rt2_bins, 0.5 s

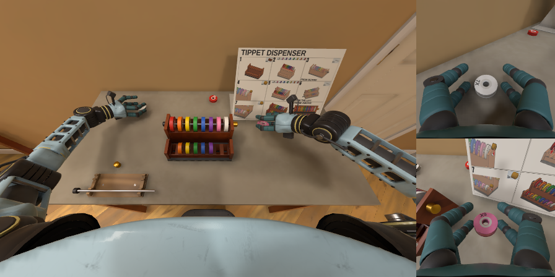R 482 -227 100, 63 43 -65, 38 -90 -22, 39, tips 19 -28 131, 19 28 131, -19 29 131, -19 -28 131. L 642 351 34, 70 -63 -34, -67 -74 0, 57, tips 19 37 131, 19 -37 131, -19 -36 131, -19 37 130. Base. Head 0 58. Camera 122 0 541, 53 0 -85, 0 -100 0

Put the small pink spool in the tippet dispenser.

0 110 141 142 117 186 88 164 128 128 128 128 128 128 128 128 128 128 129 128 128 128 128 128 128 128 123 128 128 128 128 128 128 128 128 128 128 128 128 128 128 128 128 128
